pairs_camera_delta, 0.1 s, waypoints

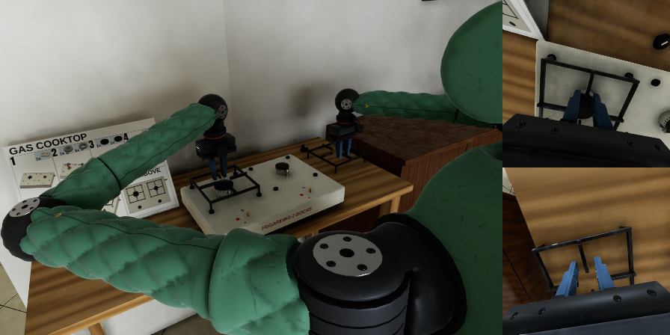R 356 -55 1258, 5 88 47, -85 28 -44, 30. L -100 21 1008, 5 88 47, 87 -27 42, 22. Camera 1408, -5 -88 -47

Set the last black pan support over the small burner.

R: position x=+0 y=+0 z=+0 rotation rx=+0.5 ry=+0.2 rz=+0.1 grip=-30 | L: position x=-1 y=-24 z=-13 rotation rx=-0.2 ry=+0.5 rz=+0.4
